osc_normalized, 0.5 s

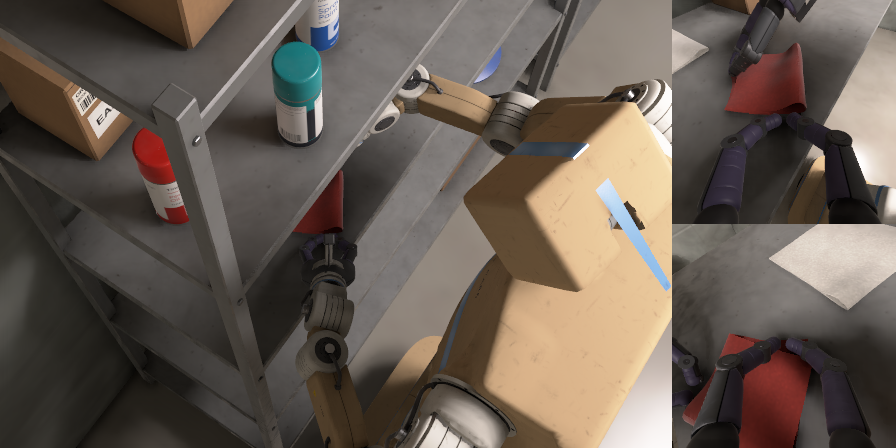R 523 -75 966, 37 66 -65, 75 -63 -21, 5, tips 0 -12 146, 0 10 146. L 403 -34 965, 47 -66 -59, -81 -58 0, 5, tips 0 11 146, 0 -10 146. Camera 8 523 2578, 23 -34 -91, -83 -56 0

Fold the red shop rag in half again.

[0.000, 0.000, 0.000, 0.000, 0.000, 0.000, 0.86, 0.000, 0.000, 0.000, 0.000, 0.007, -0.001, 0.015, -0.101, -0.004, 0.010, -0.012, 0.013, 1.00, 0.000, -0.049, -0.005, 0.000, 0.058, -0.012]
